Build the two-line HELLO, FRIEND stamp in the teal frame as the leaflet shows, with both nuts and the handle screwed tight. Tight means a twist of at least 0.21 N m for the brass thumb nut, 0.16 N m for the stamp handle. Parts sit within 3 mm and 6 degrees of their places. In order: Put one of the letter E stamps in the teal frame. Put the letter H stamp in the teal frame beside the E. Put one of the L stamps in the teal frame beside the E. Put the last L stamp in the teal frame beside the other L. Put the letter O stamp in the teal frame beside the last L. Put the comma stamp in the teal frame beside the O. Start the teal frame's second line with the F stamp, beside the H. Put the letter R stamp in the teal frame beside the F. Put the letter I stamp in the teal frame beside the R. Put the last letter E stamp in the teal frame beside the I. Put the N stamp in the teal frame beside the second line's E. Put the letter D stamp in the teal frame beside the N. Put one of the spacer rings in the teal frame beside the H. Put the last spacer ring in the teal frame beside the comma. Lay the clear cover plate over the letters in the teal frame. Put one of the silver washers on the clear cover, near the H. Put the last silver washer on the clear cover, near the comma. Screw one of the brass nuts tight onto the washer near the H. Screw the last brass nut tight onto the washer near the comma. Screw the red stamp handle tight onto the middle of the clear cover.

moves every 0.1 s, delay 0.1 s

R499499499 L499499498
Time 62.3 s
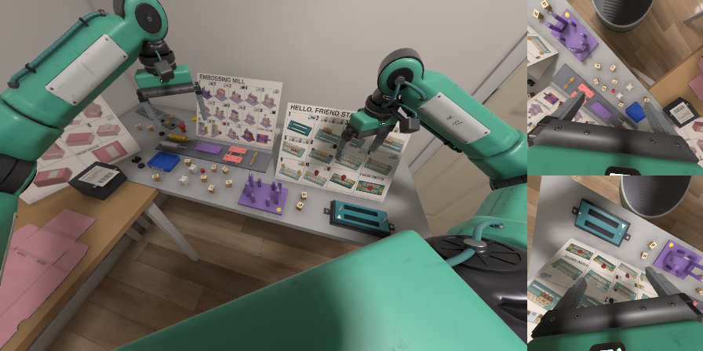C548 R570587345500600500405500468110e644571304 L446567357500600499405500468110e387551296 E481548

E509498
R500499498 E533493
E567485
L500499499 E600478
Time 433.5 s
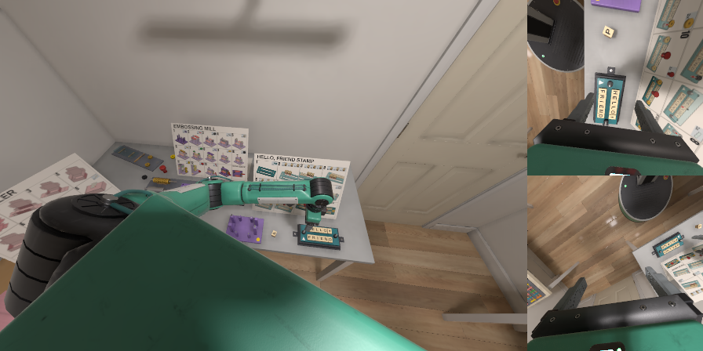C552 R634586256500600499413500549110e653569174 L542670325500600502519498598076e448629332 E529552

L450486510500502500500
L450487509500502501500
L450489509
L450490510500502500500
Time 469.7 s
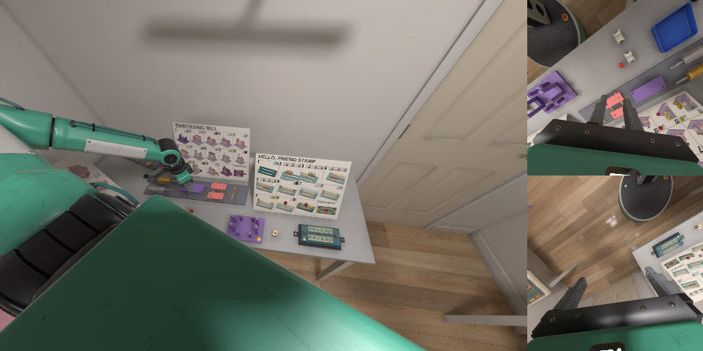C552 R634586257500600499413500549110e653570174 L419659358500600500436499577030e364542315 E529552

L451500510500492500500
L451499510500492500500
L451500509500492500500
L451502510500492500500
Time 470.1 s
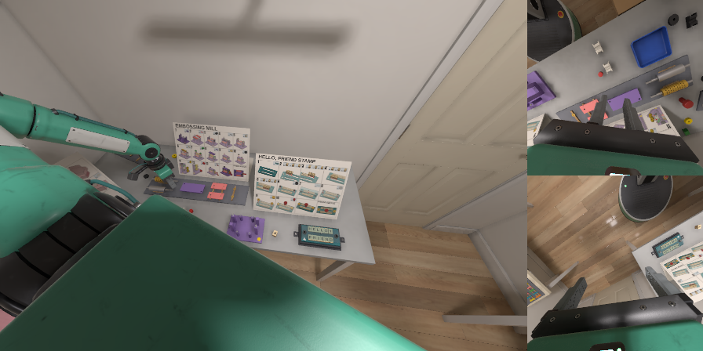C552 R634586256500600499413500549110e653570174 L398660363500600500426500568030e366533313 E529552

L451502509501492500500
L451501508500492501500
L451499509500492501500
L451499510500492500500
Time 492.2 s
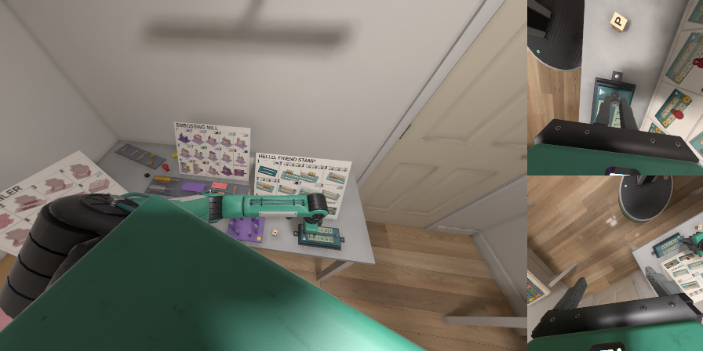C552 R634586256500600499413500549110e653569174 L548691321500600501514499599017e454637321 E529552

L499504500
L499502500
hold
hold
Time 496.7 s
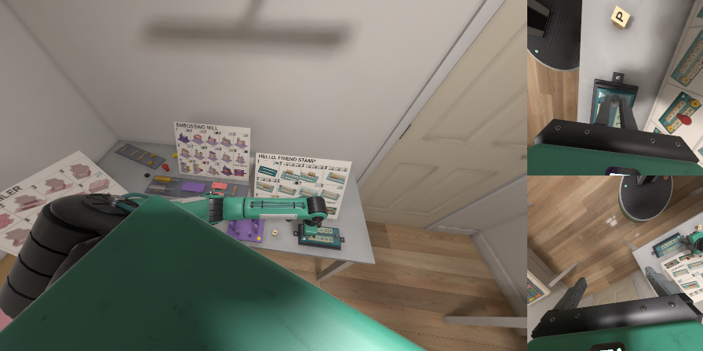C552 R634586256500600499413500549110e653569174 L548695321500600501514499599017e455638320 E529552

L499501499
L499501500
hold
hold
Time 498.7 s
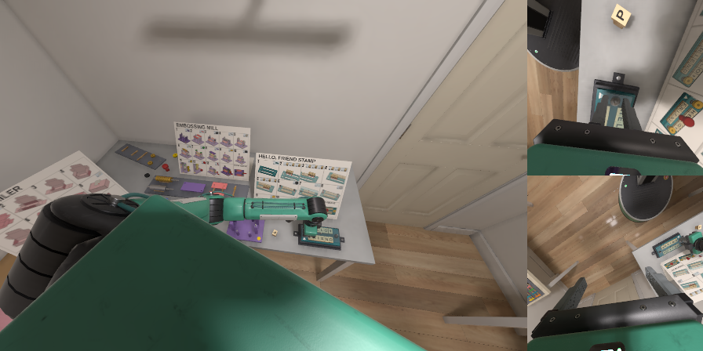C552 R634586256500600499413500549110e653569174 L549696321500600501514499599026e455638320 E529552

L497471501
L494464502
L481463505500501500500
L468467506500501500504
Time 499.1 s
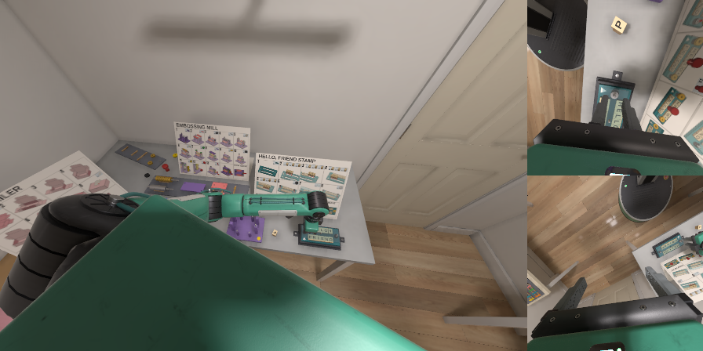C552 R634586256500600499413500549110e652569174 L547685321500600501514499599026e454637323 E529552

L459470509
L456472509499501500497
L456474510
L456476510
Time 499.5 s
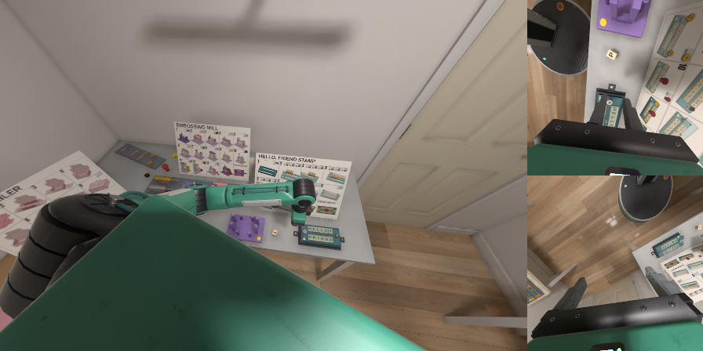C552 R634586256500600499413500549110e653569173 L532672325501600501515499599026e440633327 E529552

L455481510
L454485511500501501500
L452488513
L450490514
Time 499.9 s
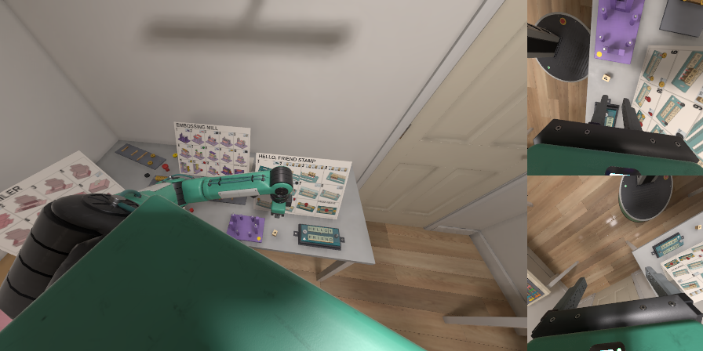C552 R634586256500600499413500549110e653569173 L514664330500600500516500599026e422626329 E529552

L450492514
L450493514
L450494513
L450495512500501500500
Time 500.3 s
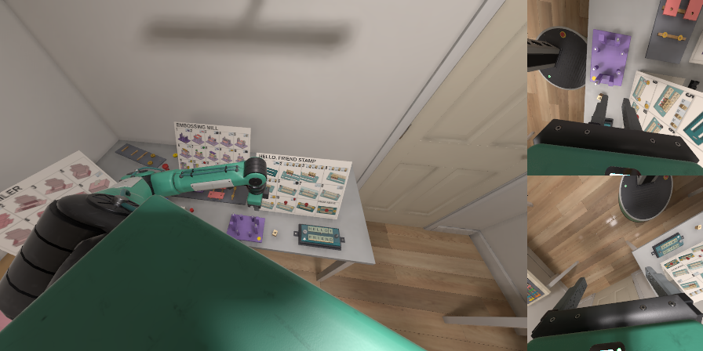C552 R634586256500600499413500549110e653569173 L494660336500600500516500599026e401615328 E529552

L450495513
L450495514
L451494513
L452494511
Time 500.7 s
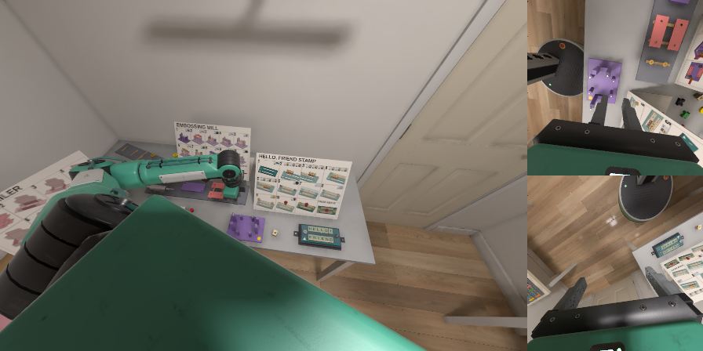C552 R634586256500600499413500549110e653569173 L473658342500600500517500599026e381598324 E529552

L453496512
L453498513
L452499512
L451499510
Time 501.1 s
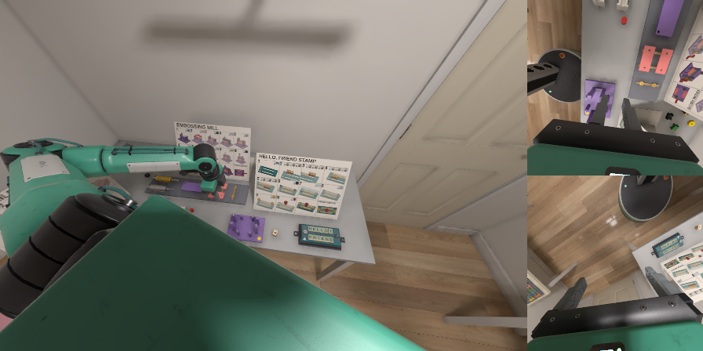C552 R634586256500600499413500549110e653569173 L453657348500600500517500599026e368576318 E529552

L450500511
L450502513
L451503513
L451504512
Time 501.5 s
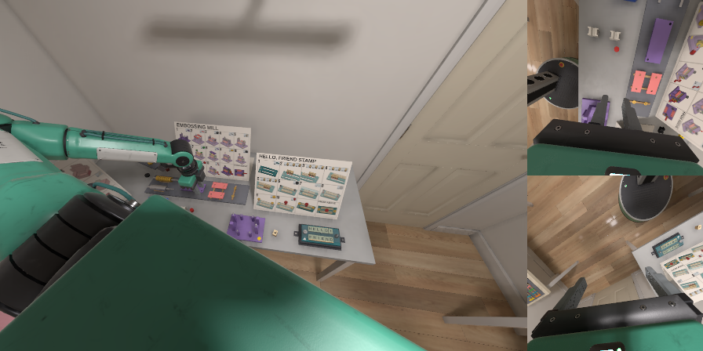C552 R634586256500600499413500549110e653569174 L432657353500600500517500599026e363553315 E529552

L450503513
L450502513
L451501513
L452500512
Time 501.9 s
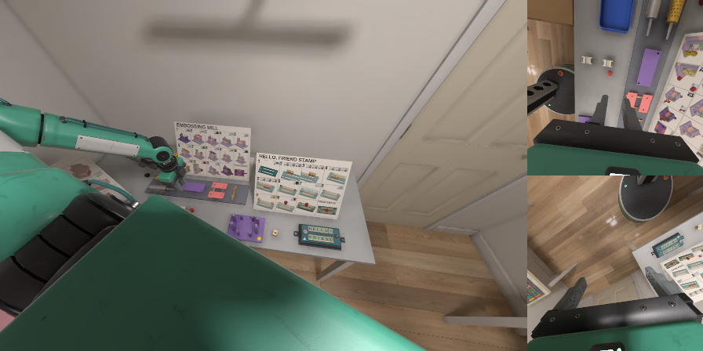C552 R634586256500600499413500549110e653569174 L411659359500600500517500599026e364539312 E529552

L453500512
L453500512
L451500511
L450500511
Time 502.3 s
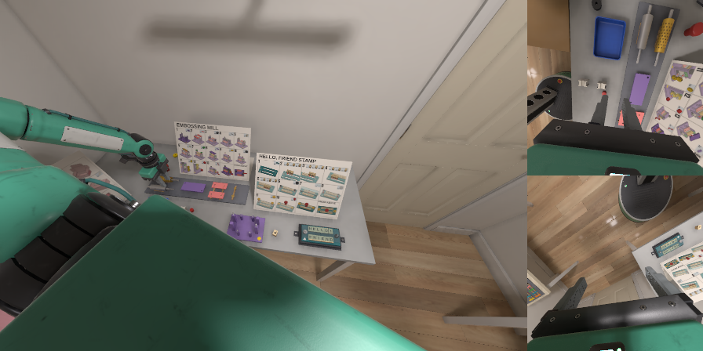C552 R634586256500600499413500549110e653569174 L391659365500600500517500599026e364534311 E529552

L451502511
L455503510
L460502509
L466501507
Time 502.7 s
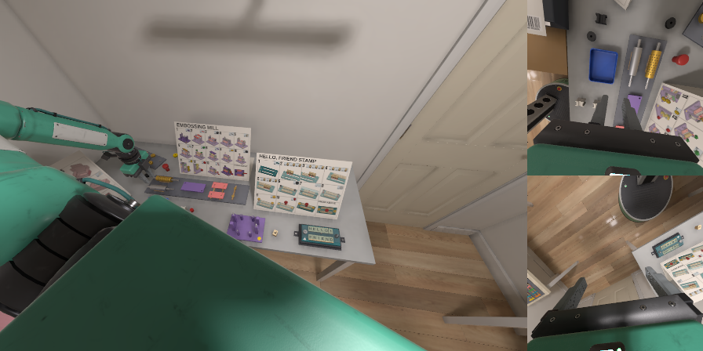C552 R634586256500600499413500549110e653569174 L371660370500600500517500599026e363535310 E529552

L475500505
L483499503
L491499501
hold
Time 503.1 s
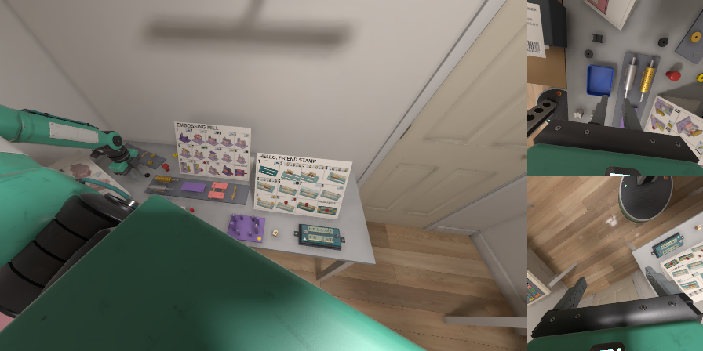C552 R634586256500600499413500549110e654570173 L360661373500600500517500599026e362538309 E529552

hold
hold
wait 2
L501499498
L502499498
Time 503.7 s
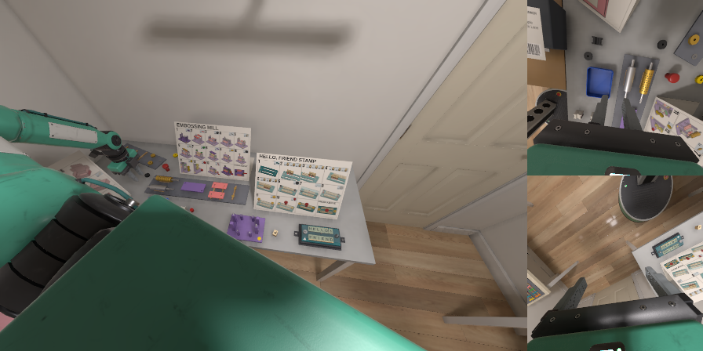C552 R634586256500600499413500549110e653570174 L359661373500600500517500599026e362538309 E529552

hold
hold
hold
B502502500
B507509500
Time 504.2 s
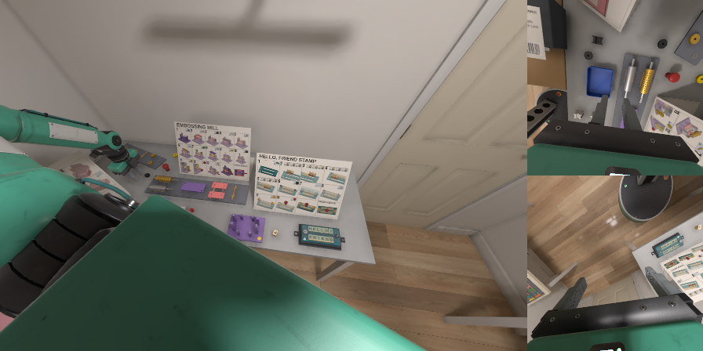C552 R634586256500600499413500549110e653570174 L359661373500600500517500599026e362538309 E529552

B516519499
B524528499
B531536499
B536543500
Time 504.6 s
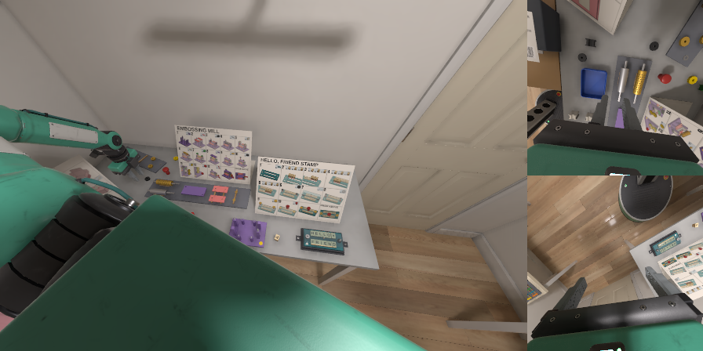C551 R634586257500600500413500549110e653570176 L359660374500600501517499599026e362539312 E529552

B540548499
B541550499
B541550499
B540547499
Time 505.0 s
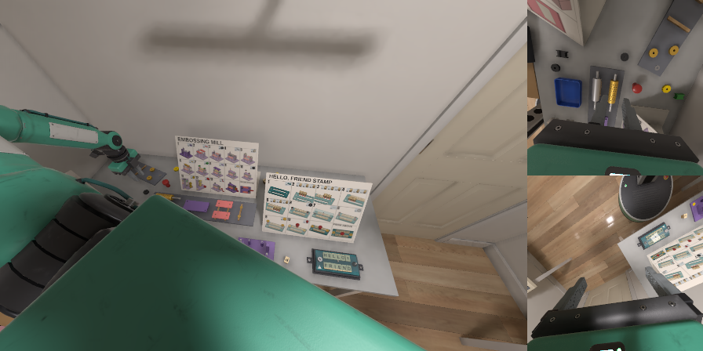C552 R634586257500600499413500549110e654570174 L359661373500600500517500599026e362538309 E529552

B536543499
B531536499
B524528499
B516519500
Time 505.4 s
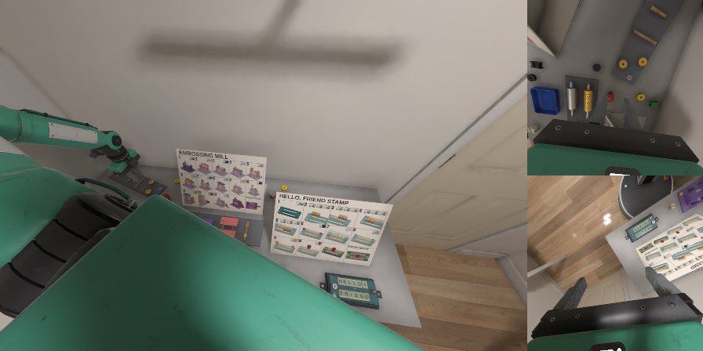C552 R634586256500600499413501549110e654569172 L359662372500600500517500599026e363538308 E529552

B507510500
hold
hold
hold
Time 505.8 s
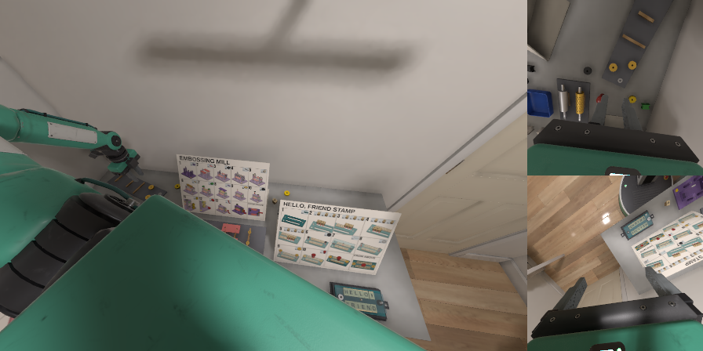C552 R635586255500600499413501549110e654569171 L360661372500600500517500599026e363537308 E529552

hold
hold
hold
hold
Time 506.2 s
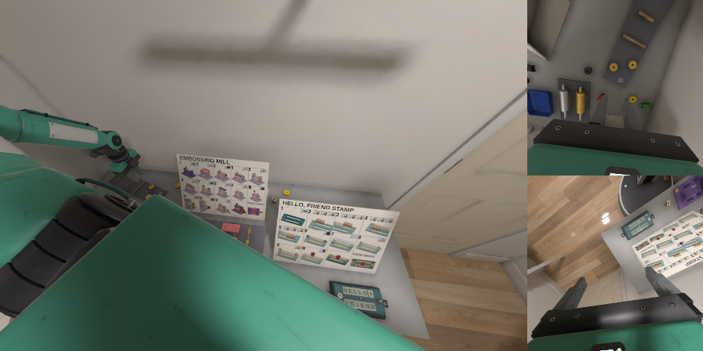C552 R634586257500600499413500549110e653570174 L359661373500600500517500599026e362538309 E529552

hold
hold
hold
L501507500
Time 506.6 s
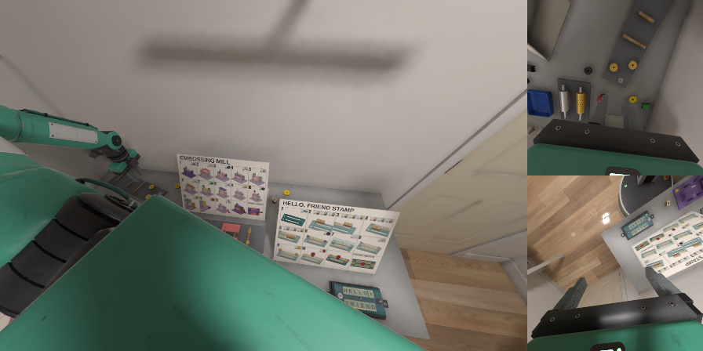C552 R634586256500600499413500549110e653569174 L359661373500600500517500599026e362538310 E529552

L501517501500501500500
L502527503
L502534506500502500500
L504541507
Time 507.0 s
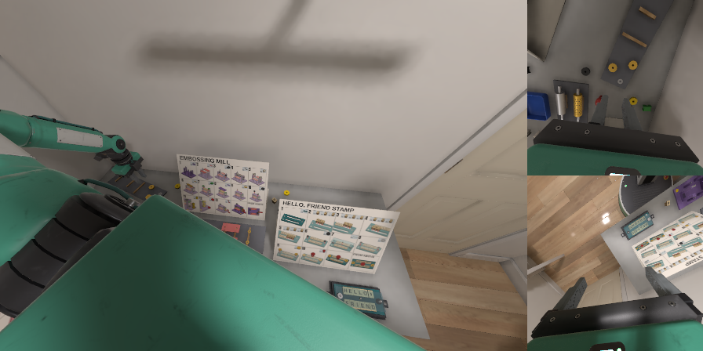C552 R634586256500600499413500549110e653570174 L360668374500600500518500598026e362544311 E529552

L505544506501502500500
L504541504501502501500
L502534502
L501525501
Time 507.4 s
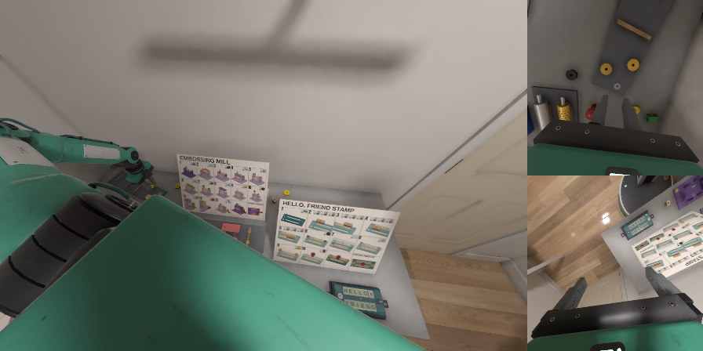C552 R634586256500600499413500549110e654570173 L361686377500600500521500598026e364562314 E529552

L500518500
L500513499
L500511499500501500500
L499509499
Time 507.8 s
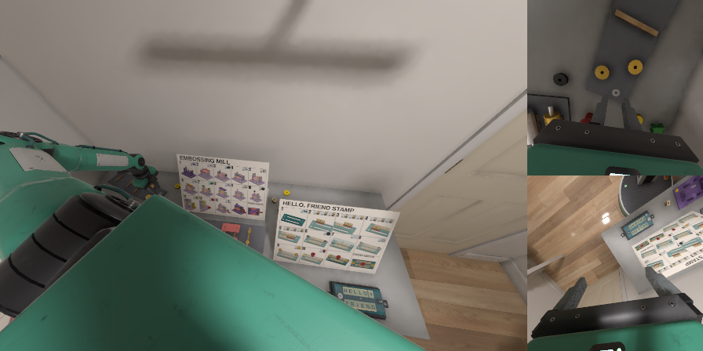C552 R634586256500600499413500549110e653569173 L362695378500600500521500598026e365571316 E529552

L500507499
L500505499
L500502499
hold
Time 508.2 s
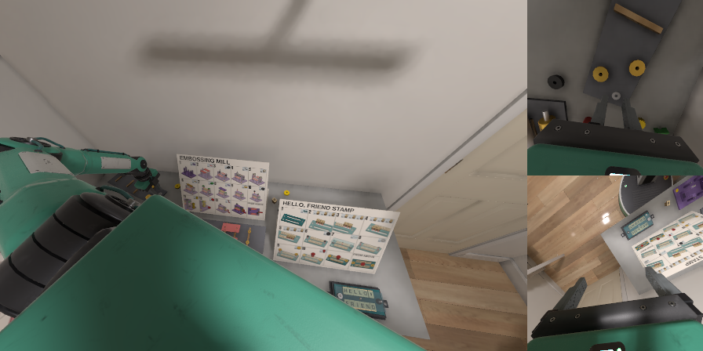C552 R634586256500600499413500549110e653569173 L361699378500600500522500598026e366574316 E529552

hold
hold
L500499499
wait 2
L500500499
L500501499
L500503499
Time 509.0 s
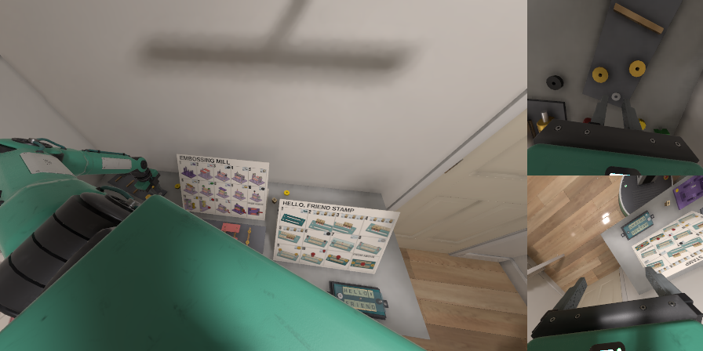C552 R634586256500600499413500549110e653569173 L361699378500600500522500598026e366575316 E529552

L500504500
L500505500
L499505500
L500505500501500500500
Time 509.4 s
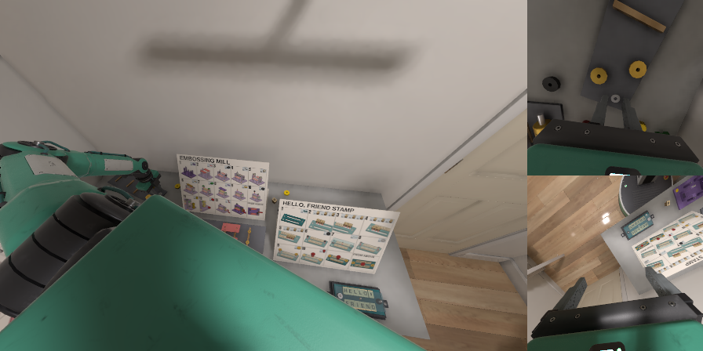C552 R634586256500600499413500549110e653569173 L361702378500600500522500598026e367577316 E529552

L500504499
L500503499
L500501499
L500500499
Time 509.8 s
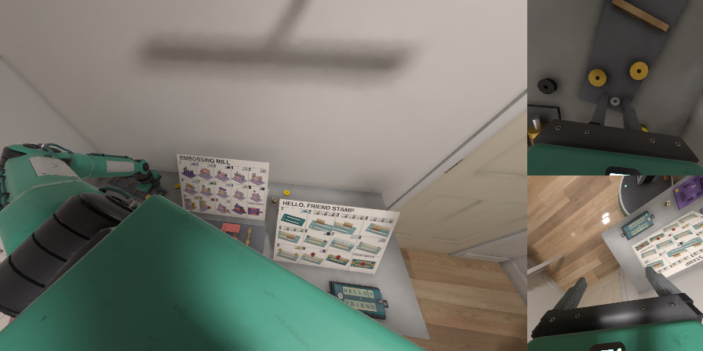C552 R634586256500600499413500549110e653569173 L361704378500600501522499598026e368579316 E529552

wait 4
L500499499
L500500499
L501501499
hold
hold
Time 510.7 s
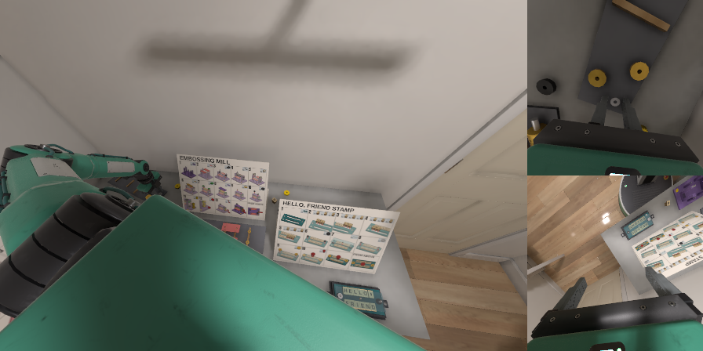C552 R634586256500600499413500549110e653569174 L361704378500600501522499598027e368580316 E529552

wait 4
L501500499500500500473
hold
hold
hold
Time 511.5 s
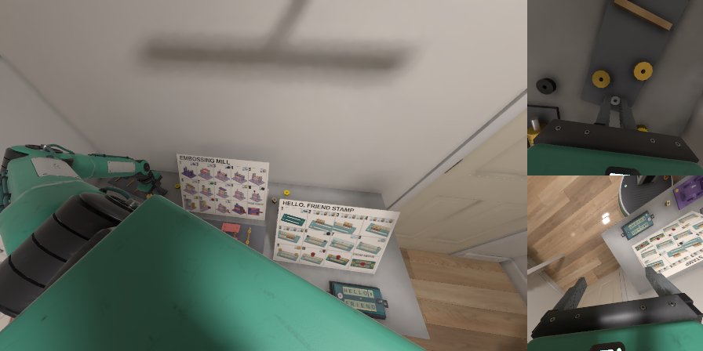C552 R634586256500600499413500549110e653570174 L361704378500600501522500598016e368580317 E529552

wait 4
L500497499
L500494499
L500489498
L500486497
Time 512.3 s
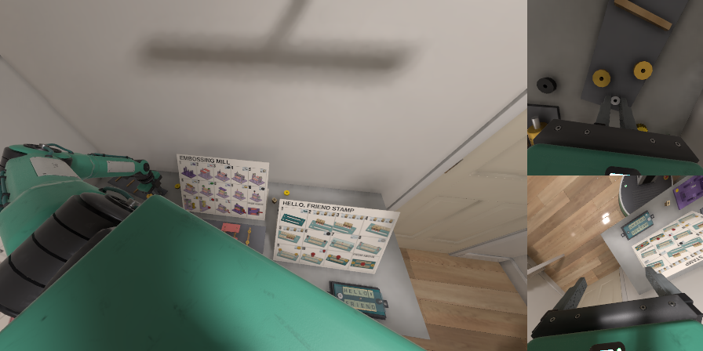C552 R634586256500600499413500549110e653569173 L362703378500600501522499598016e368579316 E529552

L500484497
L500483498
L500485498
L499487499
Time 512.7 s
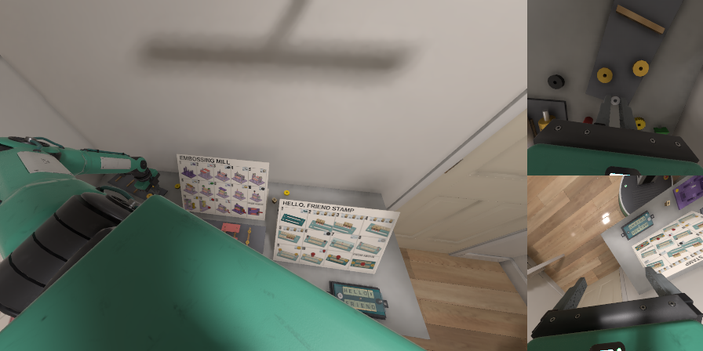C552 R634586256500600499413500549110e653569174 L362698377500600501522499598016e366573316 E529552

L500491499
L500493499
hold
L500498499
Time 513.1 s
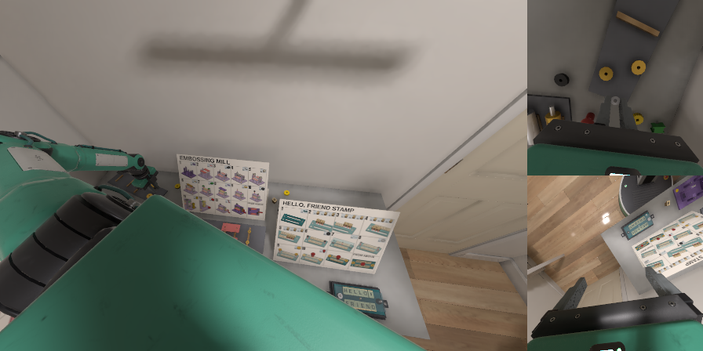C552 R634586256500600499413500549110e653569173 L361694377500600501522499598016e365569315 E529552

hold
hold
hold
L500491499
L499481498
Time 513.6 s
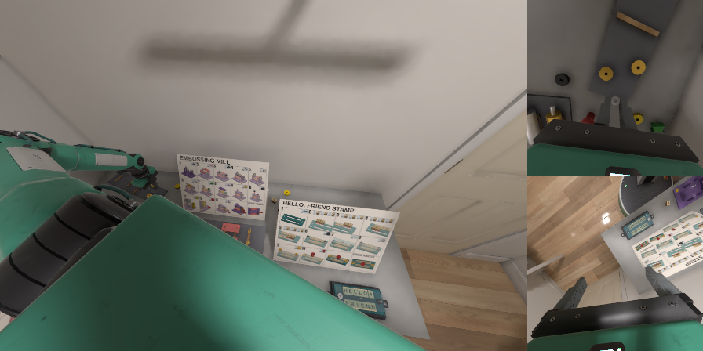C552 R634586256500600499413500549110e653569173 L361693377500600501522500598016e365569315 E529552

L498469496500499500500
L498462493
L498456492500499500500
L499454491500498499500
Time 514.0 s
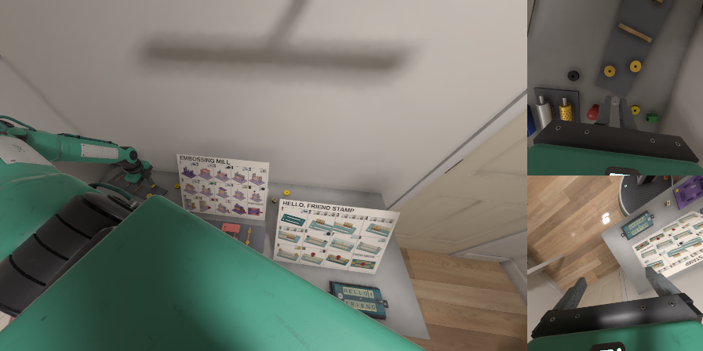C552 R634586256500600499413501549110e654569173 L360680376499600501521499598016e363558314 E529552

L500457491
L500464492499499500500
L500474494499499500500
L500482496
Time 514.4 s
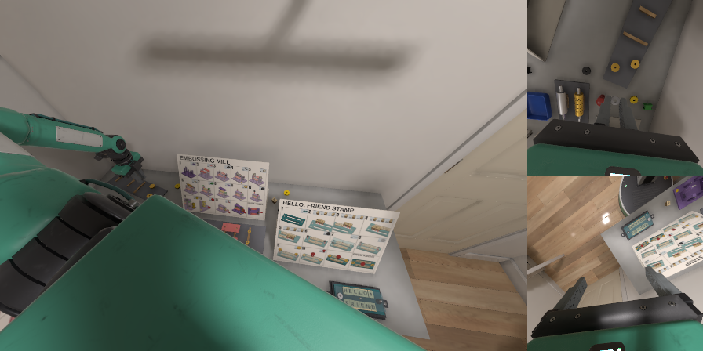C552 R634586256500600499413500549110e653570174 L360664373500600500519500598016e363541311 E529552

L500490497
hold
hold
hold
B498498500
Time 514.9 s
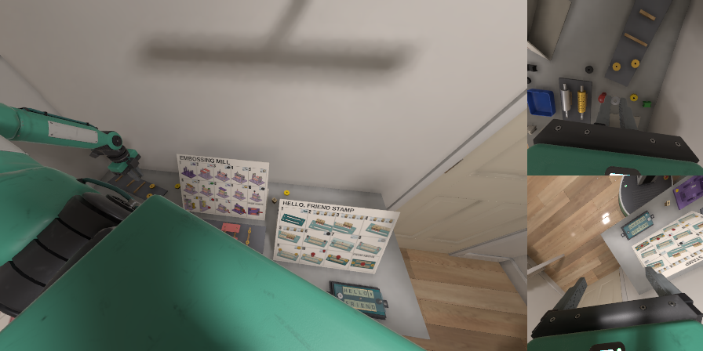C552 R634586256500600499413500549110e654570174 L360660372500600500519500598016e363536310 E529552

B493491500
B485481500
B477471501
B470463501
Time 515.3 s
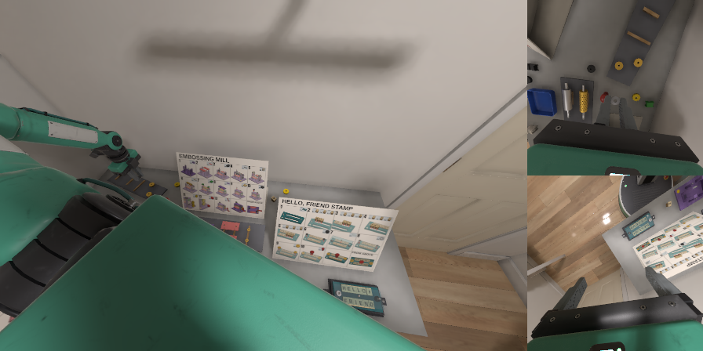C552 R635586256500600499413501549110e654569171 L361661371500600500519500598016e364536307 E529552

B465456500
B462452500
B460450501
B460450501
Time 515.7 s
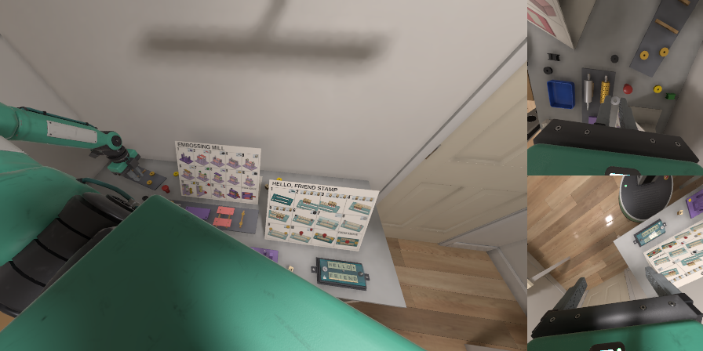C552 R635586256500600499413500549110e653569173 L360660372500600500519500598016e363536310 E529552

L500500500 B461451501
B465456501
B470462500
B476470500
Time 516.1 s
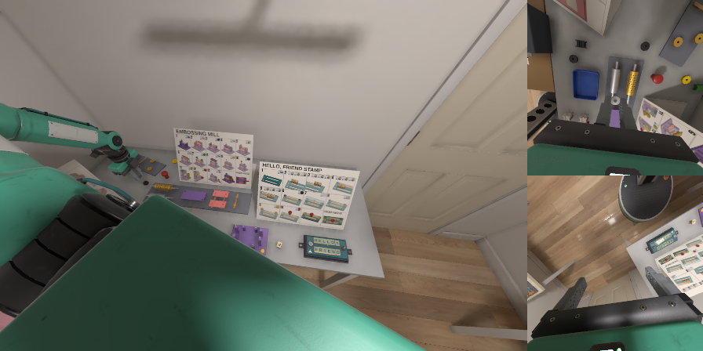C552 R634586257500600500413500549110e654570173 L360660373500600500519500598016e363537309 E529552

B483480500
B492490500
hold
hold
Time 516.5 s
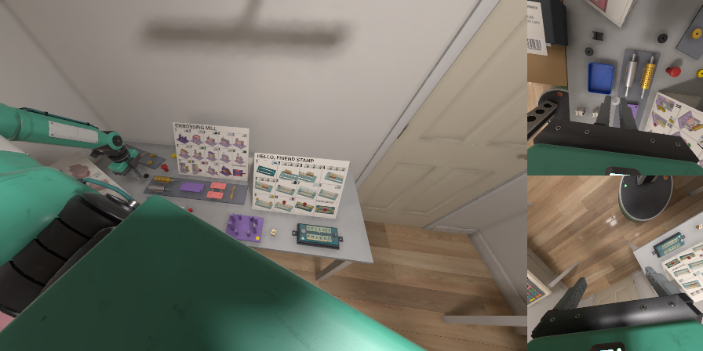C551 R634586257500600500413500549110e653570176 L360660373500600501519499598016e362537312 E529552

hold
hold
hold
hold
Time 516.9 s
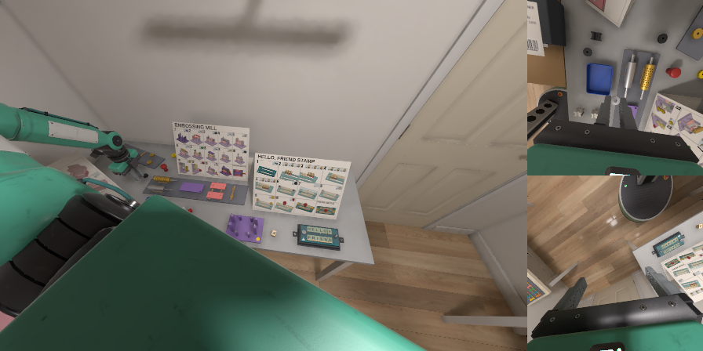C552 R634586256500600499413501549110e654570173 L361661372500600500519500598016e363537309 E529552

hold
hold
hold
hold
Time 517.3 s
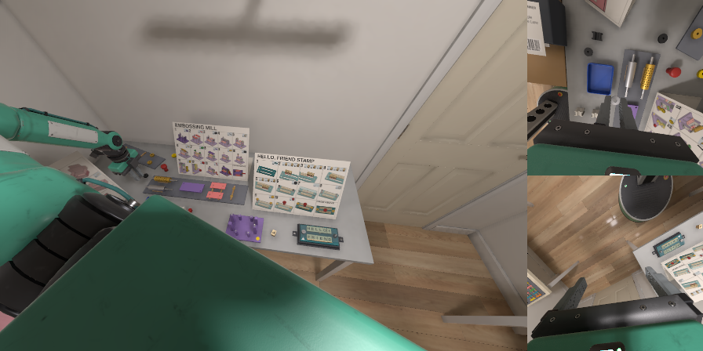C552 R634586257500600499413500549110e653570174 L360660372500600500519500598016e363537310 E529552

L507497496
L516496493
L527497490
L536498488
